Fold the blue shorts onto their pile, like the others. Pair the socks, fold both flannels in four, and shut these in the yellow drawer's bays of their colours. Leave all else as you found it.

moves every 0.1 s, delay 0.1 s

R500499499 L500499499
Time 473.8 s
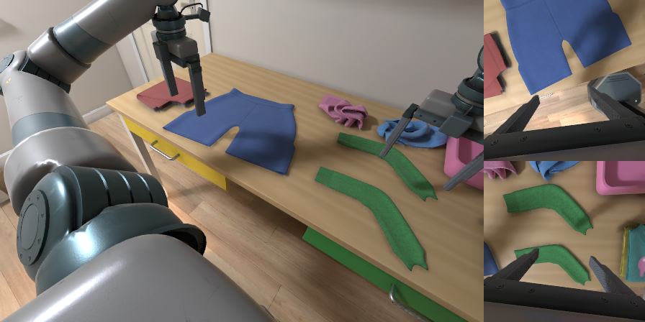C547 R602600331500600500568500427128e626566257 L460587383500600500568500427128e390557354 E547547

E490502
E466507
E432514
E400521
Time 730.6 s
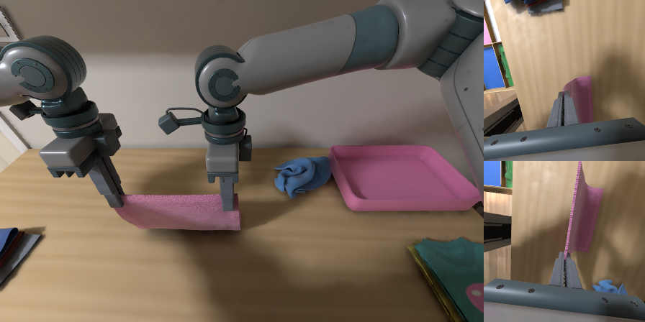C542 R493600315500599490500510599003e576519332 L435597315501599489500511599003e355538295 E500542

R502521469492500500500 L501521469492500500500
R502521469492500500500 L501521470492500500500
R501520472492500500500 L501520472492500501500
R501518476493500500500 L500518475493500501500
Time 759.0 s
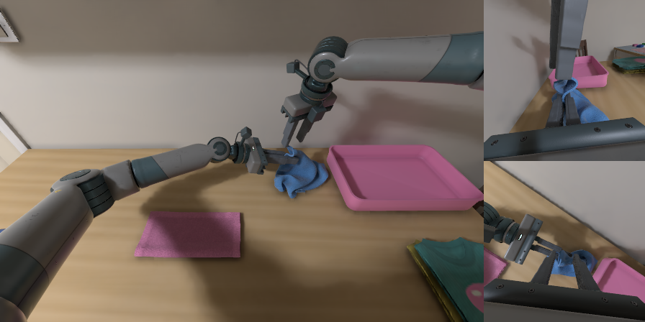C542 R539602381492597523587496549044e615527319 L545621382595527516517500401006e409599326 E500542

R501494498497480496505e495500504
R501494499497480496500e494499504
R501494498497480496500e493499505
R501495499496480496500e492502505
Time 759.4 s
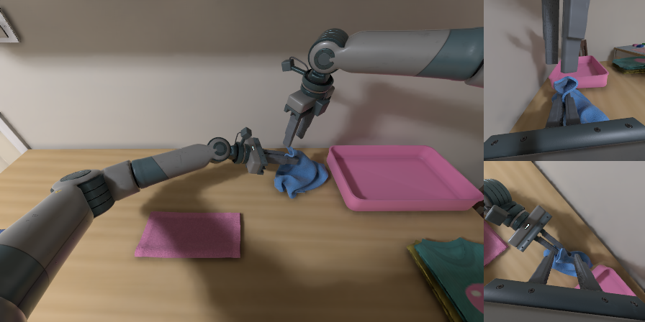C542 R539601381492598517572494569049e613527320 L545622382595527516517500401006e409599326 E500542

R501496499496480496500
R501496499497480496500
R501496499497481496500
R502496499497481496500
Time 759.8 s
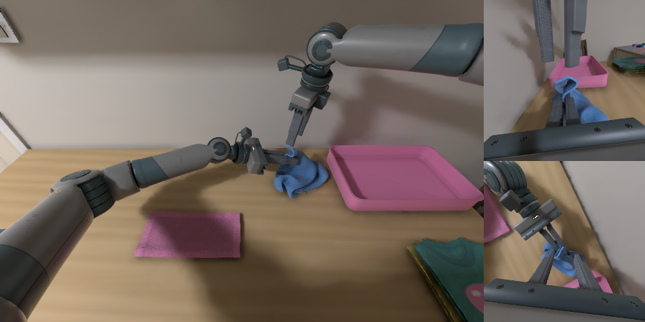C542 R540599381493599510553495585049e611527321 L545622382595527516517500401006e409599326 E500542

R501496500497480496500
R501497500497480496500
R501498500496480496500
R501498500497482496500e487500507
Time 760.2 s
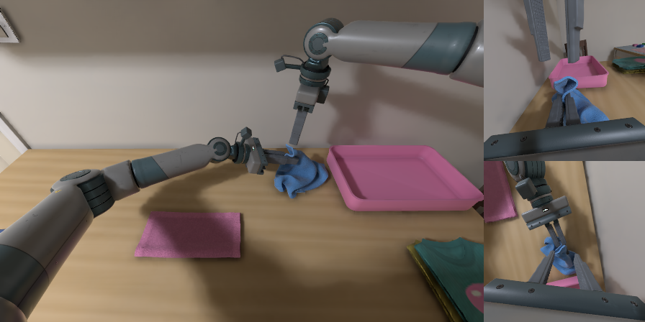C542 R540598381496600504527497596049e608528323 L545622382595527516517500401006e409599326 E500542

R501498500497484496500
R500498500498488497500
R501499500499491498500
hold
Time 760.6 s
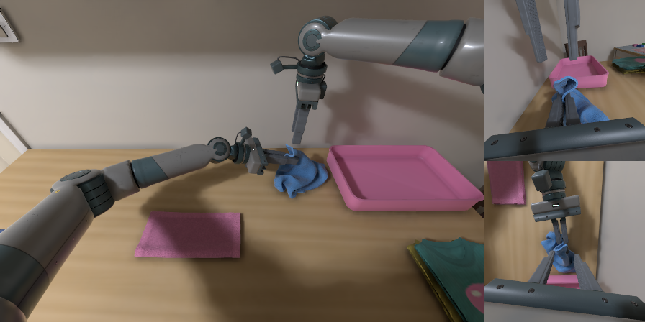C542 R541598382500600501511499599049e605528325 L545622382595527516517500401006e409599326 E500542

hold
hold
hold
R499499499500504500500
R497499499500508500503
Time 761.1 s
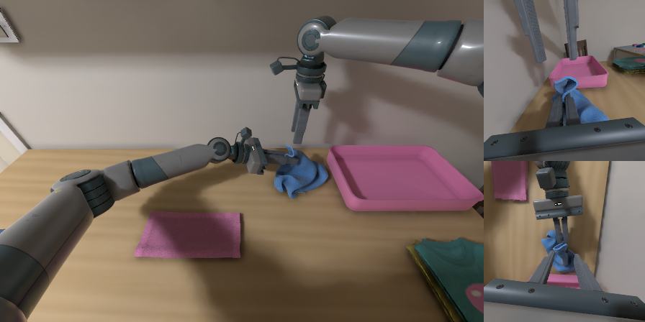C542 R541598382500600501509499600049e605528325 L545622382595527516517500401006e409599326 E500542

R496500499500514500500
R495500499500517500493
R495500499500520500500
R494499499500520500495e492496503
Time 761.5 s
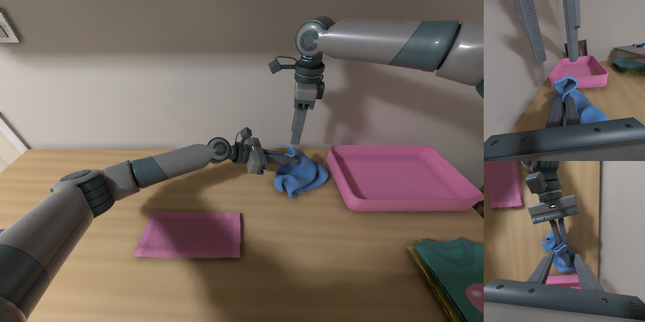C542 R540598382500600501526499597045e604528325 L545622382595527516517500401006e409599326 E500542

R495500499500521500500
R496500499500521500500
R497501499500521500500
R497501499500520500496
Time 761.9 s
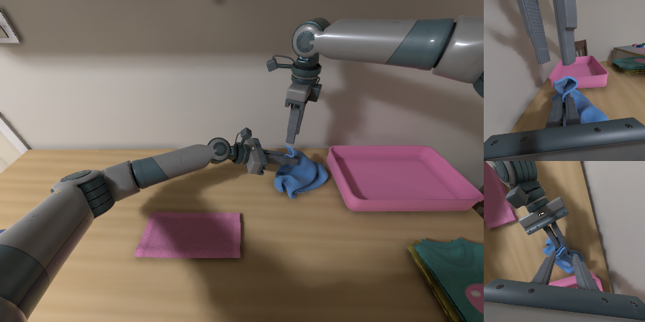C542 R538599382500600500550499587043e602527326 L545622382595527516517500401006e409599326 E500542

R497501499500520500500
R498502499500520500500
R499503499500519500500e495499502
R499505499500517500497e495499502
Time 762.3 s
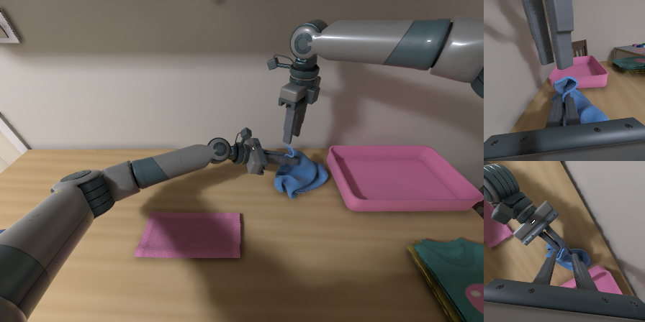C542 R537600382500600500572500570039e602526326 L545622382595527516517500401006e409599326 E500542

R499509499500513500500
R499514499500510500500
R499518499500507500500
R500518499
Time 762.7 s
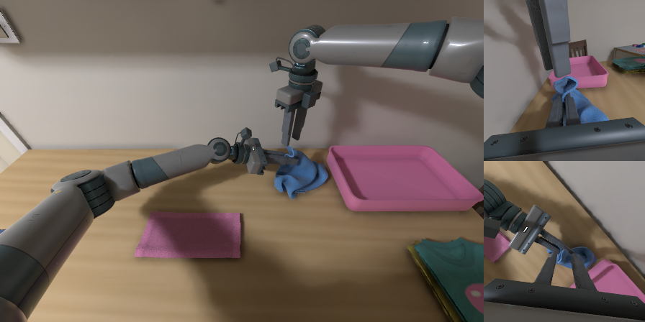C542 R537604382500600500580500560036e601527326 L545622382595527516517500401006e409599326 E500542

R500516498500502500500
R500514498500501500503
R500511499
R500507499500500500495
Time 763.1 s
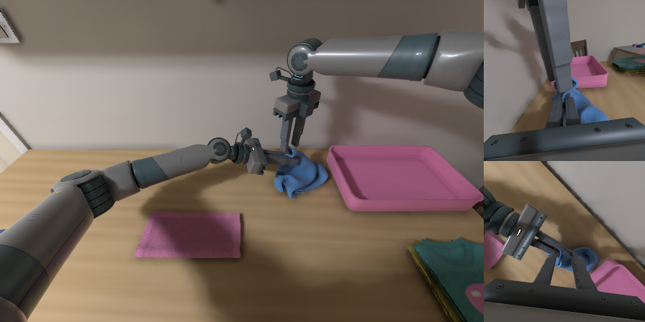C542 R537610382501600500582500557039e601531327 L545622382595527516517500401006e409599326 E500542

R500503499
R500501499
hold
hold
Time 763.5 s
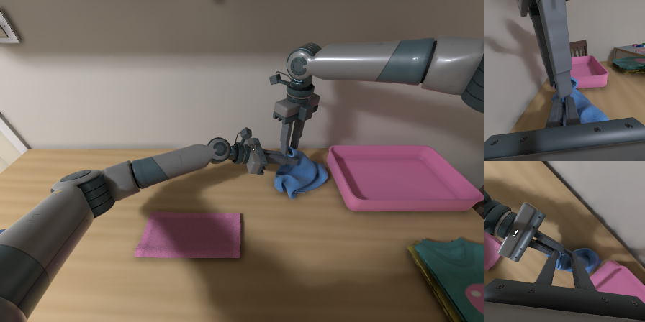C542 R537612382500600500582500557034e602531327 L545622382595527516517500401006e409599326 E500542

hold
hold
hold
R499499499500500500489
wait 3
